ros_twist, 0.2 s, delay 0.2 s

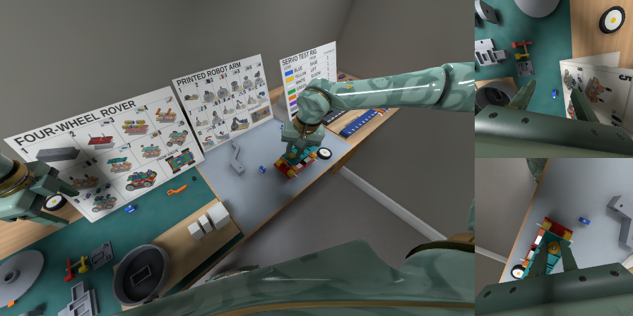R 426 -286 115, 0 0 -100, 43 90 0, 25. L 383 366 144, 0 0 -100, 100 4 0, 69. Base. Camera 133 -18 535, 60 -15 -78, -24 -97 0

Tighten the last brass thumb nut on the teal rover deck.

right_twist: {linear: {x: 0.001, y: 0.000, z: 0.002}, angular: {x: 0.00, y: 0.00, z: -2.00}}
right_gripper: {position: 0.016}
left_twist: {linear: {x: 0.000, y: 0.000, z: 0.000}, angular: {x: 0.00, y: 0.00, z: 0.00}}
left_gripper: {position: 0.069}
cmd_vel: {linear: {x: 0.000, y: 0.000}, angular: {z: 0.00}}
